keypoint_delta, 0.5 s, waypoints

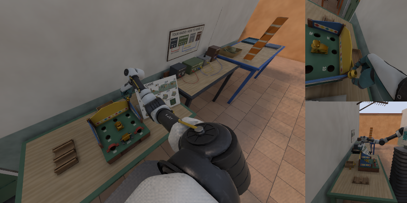R -202 570 595, 0 100 1, -100 0 -7, 11, tips 10 29 125, 22 64 126, 7 45 69, -10 42 62, -22 41 56. Base. Head -46 46. Camera 784, 0 72 69, 100 0 0

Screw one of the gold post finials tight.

R501500501505499499493499498t509495500i493504500m500500499r500500500l501500499 B500500500
